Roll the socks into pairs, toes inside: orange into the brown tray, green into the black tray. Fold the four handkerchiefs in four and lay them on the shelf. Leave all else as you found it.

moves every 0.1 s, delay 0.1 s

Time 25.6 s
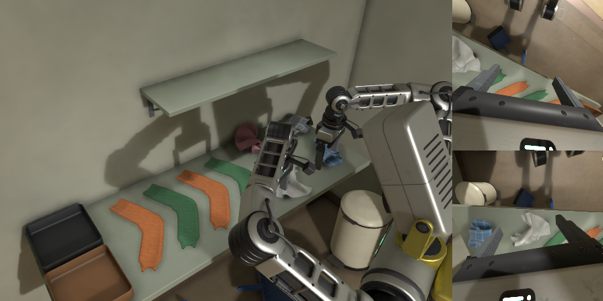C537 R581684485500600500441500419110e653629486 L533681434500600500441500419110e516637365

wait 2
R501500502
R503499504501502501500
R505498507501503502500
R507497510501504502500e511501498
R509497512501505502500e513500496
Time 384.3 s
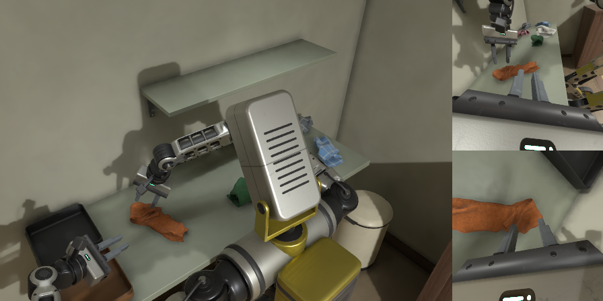C537 R438711460463593507409463519045e526645476 L434695409557528577566540436017e440676305

R529500482498509491500
R528500483497509491500
R527501484497509491500
R525504484497508492500
R524506484497507494500
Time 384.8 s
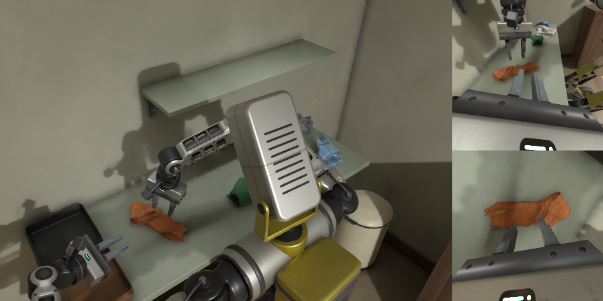C537 R454712451481598508409480537045e528639474 L434695409557528577566541436017e440676305

R523510484497507495500
R521513484498507495500
R516512487498505495500
R512509491498503496500
R506505495
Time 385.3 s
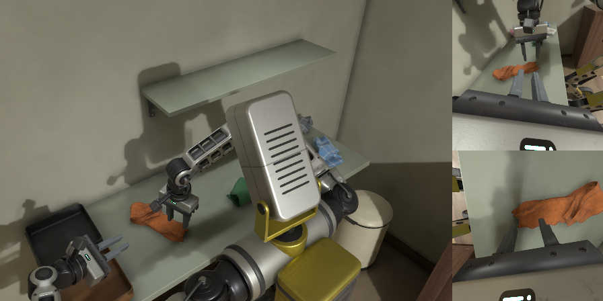C537 R465717443491600505413490548045e529638473 L434695409557528577566541436017e440676305

hold
R500500500500500500500
hold
R501500500500500500503
R502502498500498500500
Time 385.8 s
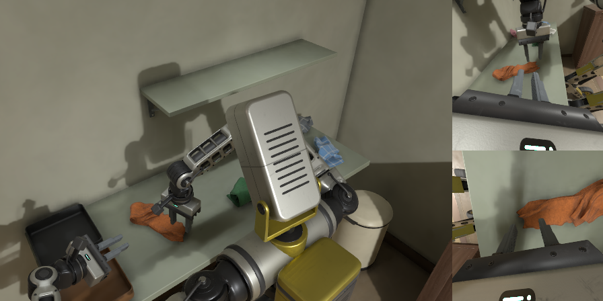C537 R466718442493600505413491549048e529638474 L434695409557528577566541436017e440676305

R504505496500497500500e500498499
R504510497499496500500e499500500
R503513498499496500500e498504502
R501515499500498500500
R500515499
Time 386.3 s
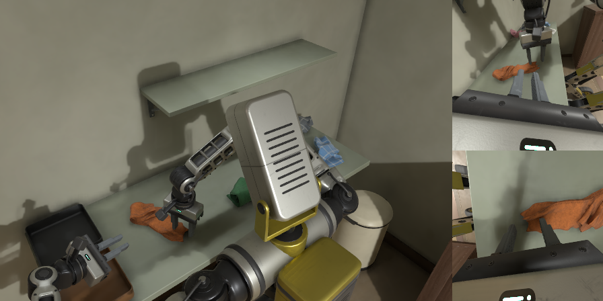C537 R467724441492600504410491544048e528639474 L434695409557528577566540436017e440676305

R500513500
R499509501
R499505500
hold
hold
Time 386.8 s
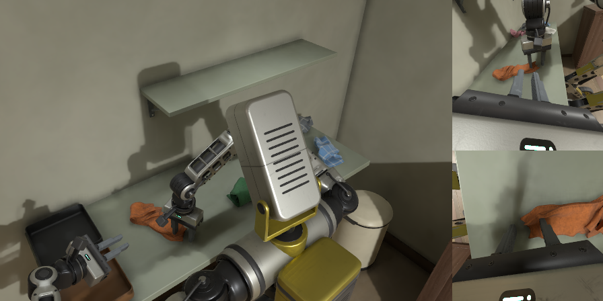C537 R467728441492600504410491544048e526641474 L434695409557528577566541436017e440676305

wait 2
R500501500
R500502500
R500503500
R500503500
hold
R500503501500500500495
R499503501
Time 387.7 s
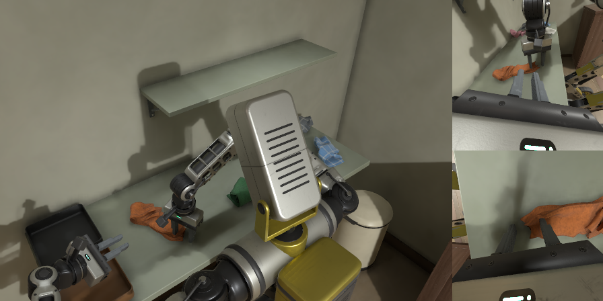C537 R467728441492600504411491544048e526642474 L434695409557528577566541436017e440676305

R498502501500500500490
R497502502
R497501502500500501495
R497501502
R498502502500500500495
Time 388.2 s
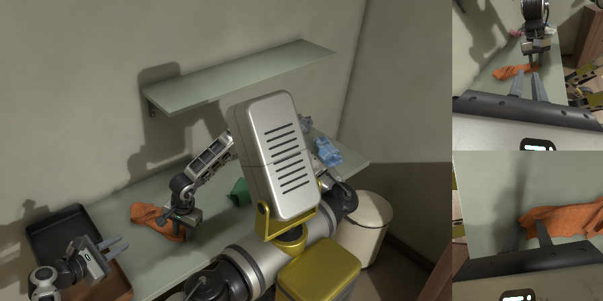C537 R466729441492600504411491544032e526642474 L434695409557528577566541436017e440676305

R497501502
R498501501500500499494
R498502501
R498502501500500500495
R497501502
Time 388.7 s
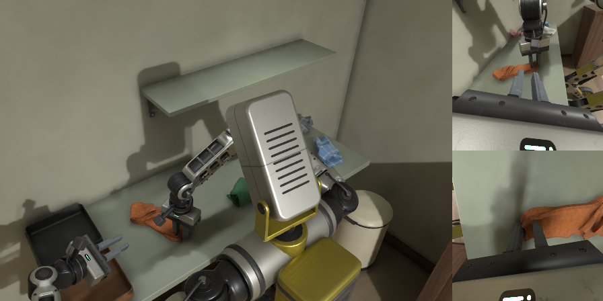C537 R465728442492600504411491544016e525643474 L434695409557528577566541436017e440676305

R498501501500500500494
R497501501
R498501501500500500497
R498502502
R498501502
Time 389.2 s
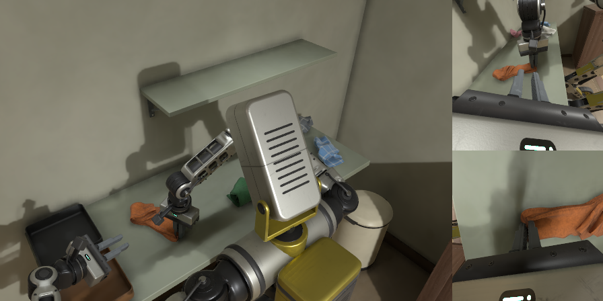C537 R464728443492600504410491544006e525643474 L434695409557528577566541436017e440676305

R497501502
hold
hold
hold
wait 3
R498493501501501501500
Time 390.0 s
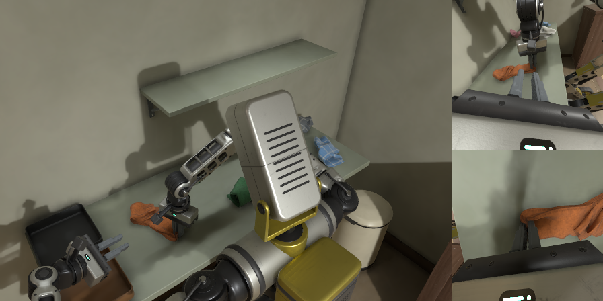C537 R463728443492600504411491544006e525644474 L434695409557528577566541436017e440676305

R497485503502503503500
R497476504503506506500
R497469505504507507500
R497467505505508507500
R497469505506509507500
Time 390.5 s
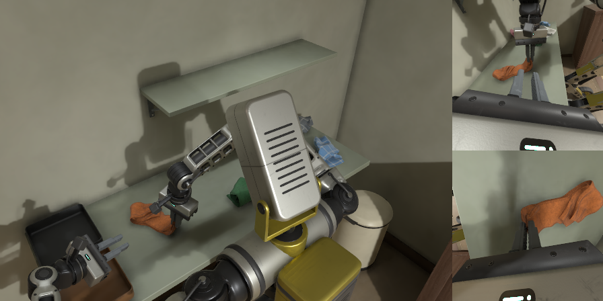C537 R461715445482598511417479552006e530635471 L434695409557528577566541436017e440676305

R499470506506510507500
R500471507507511506500
R501471507508512506500e511478481
R502472507508512506500e511479480
R504473508507512506500
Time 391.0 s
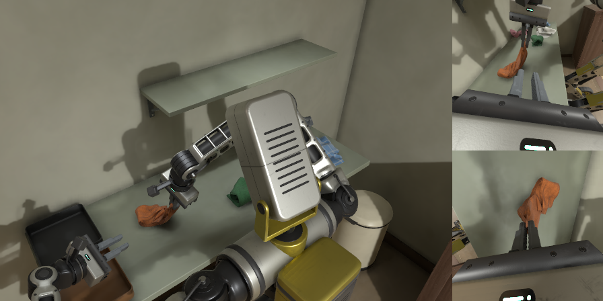C537 R462697449474591531436460565006e536623463 L434695409557528577566541436017e440676305

R505473509507512506495
R506473509508512506500
R506473509508512506500
R506473510508512506500
R506472511508512506500
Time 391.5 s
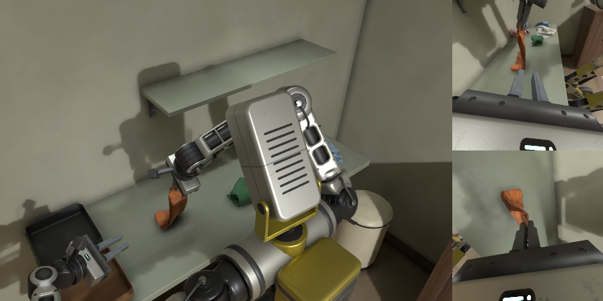C537 R465683454473583548455445570004e543615455 L434695409557528577566541436017e440676305

R507471511508512505500
R507470512508512504500e505495494
R508467513508513503500e501500503
R509465515508513502500e499503506
R510463516508513501500e498503506
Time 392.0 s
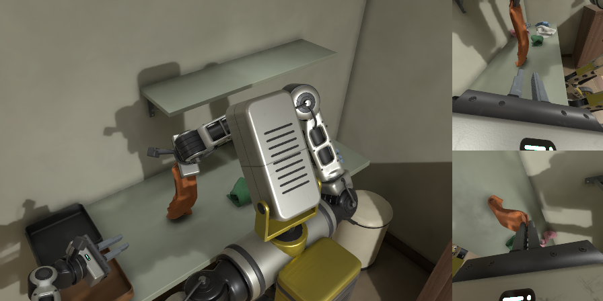C537 R469665461480573565477432569004e545613453 L434695409557528577566540436017e440676305

R511464516508513501500e498503506
R512467518508513502500e498502504
R513471519508513502500e499501502
R513477520508513501500e500500499
R514484521508513501500e501498495
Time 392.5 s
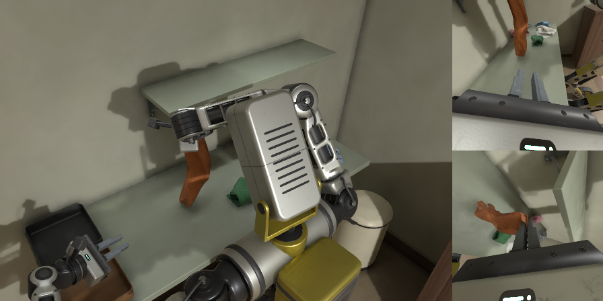C537 R476647473498561579497421561004e545614455 L434695409557528577566540436017e440676305

R516491522507512501500e505496495
R517497523506511500500e507497500
R515500521504508500500e506499504
R511500516502506500500
R506500509
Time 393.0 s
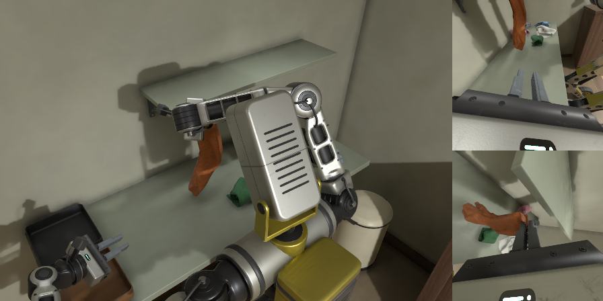C537 R484646483511555583507416554004e547613455 L434695409557528577566541436017e440676305

R502500503
hold
hold
hold
hold
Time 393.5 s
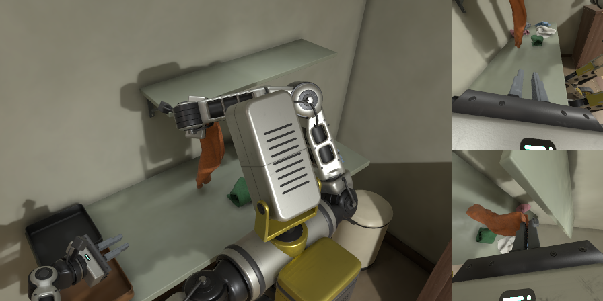C537 R484646484511555583507416554004e548613456 L434695409557528577566541436017e440676305

hold
hold
hold
hold
hold
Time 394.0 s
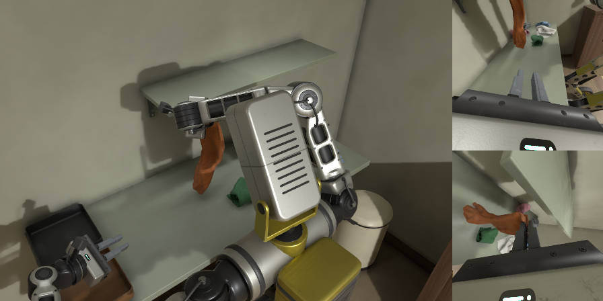C537 R484646484511555583507416554004e548613456 L434695409557528577566541436017e440676305

hold
hold
hold
hold
hold
